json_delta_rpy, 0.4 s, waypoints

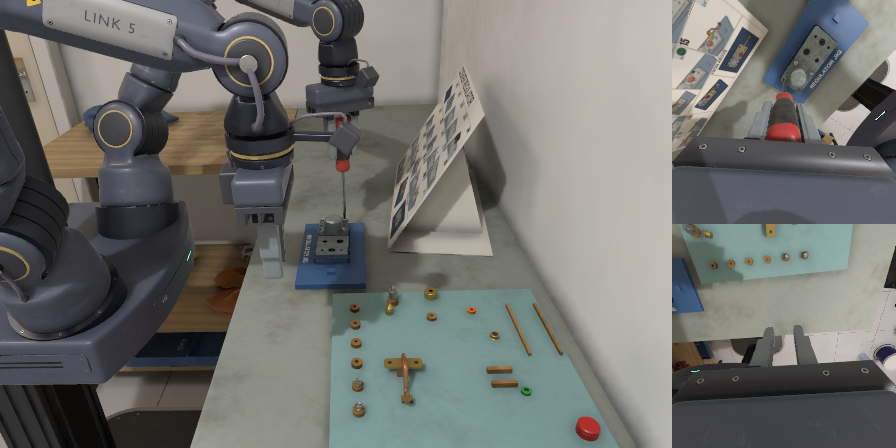R 406 -276 1047, 0 0 -100, 1 -100 0, 24. L 477 118 1033, 0 0 -100, -88 -47 0, 30. Base. Camera 498 -761 1350, -4 88 -47, 100 2 -4

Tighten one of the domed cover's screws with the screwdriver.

{"right": {"position": {"x": 0.0, "y": -0.2, "z": 0.0}}, "left": {"position": {"x": 1.7, "y": -0.5, "z": -0.7}, "rotation": {"roll": 0.0, "pitch": 0.2, "yaw": -54.0}, "grip": 0.01}, "base": {"forward": -0.1, "left": 0.0, "turn_left": 0.0}}
